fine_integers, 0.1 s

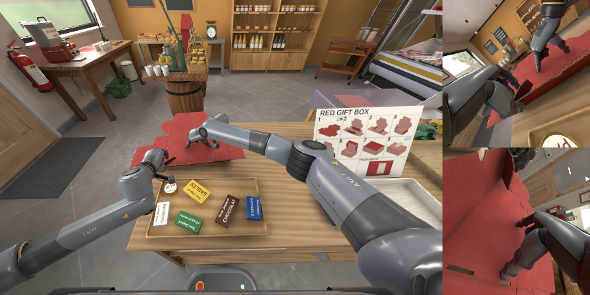R 674 119 836, 35 1 -94, 3 100 3, 72, tips 17 -13 122, 29 107 123, 6 44 75, -13 40 67. L 521 244 879, 40 5 -91, -91 -11 -40, 20, tips 17 -26 123, 26 -74 124, 6 -51 124, -14 -62 121. Base. Head 0 46. Camera 127 -1 1378, 70 0 -72, 0 -100 0
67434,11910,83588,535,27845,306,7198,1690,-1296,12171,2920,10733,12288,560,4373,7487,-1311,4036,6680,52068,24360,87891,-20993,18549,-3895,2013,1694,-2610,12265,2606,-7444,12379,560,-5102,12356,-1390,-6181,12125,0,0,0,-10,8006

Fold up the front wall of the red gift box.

67599,11865,82360,532,27901,254,5703,1886,-822,12334,3017,11203,11999,560,4401,7511,-1313,4037,6712,52339,24424,87711,-21026,18563,-3870,304,1744,-3353,12164,2608,-7157,12382,560,-4536,12184,-1396,-5853,12125,4,1,-3,0,8006
